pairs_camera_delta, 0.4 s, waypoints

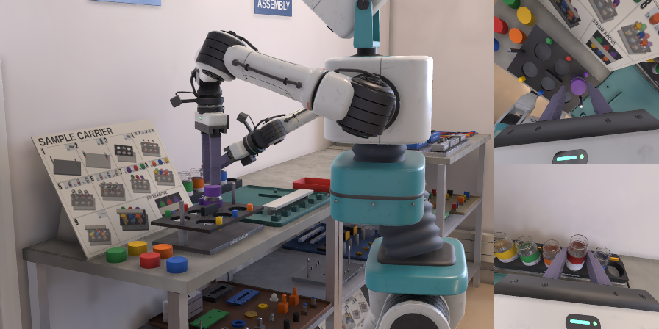R -115 17 2007, -74 43 52, 51 -15 85, 46. L -89 33 1633, 1 99 17, -34 -15 93, 53. Base. Camera 446, -2 -99 -17

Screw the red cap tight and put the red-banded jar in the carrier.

R: position x=+38 y=-31 z=-74 rotation rx=-0.2 ry=-7.5 rz=-1.5 grip=-10 | L: position x=-36 y=+3 z=-81 rotation rx=-0.1 ry=-10.5 rz=-1.9 | base forward=+0 left=+0 turn_left=+0.0
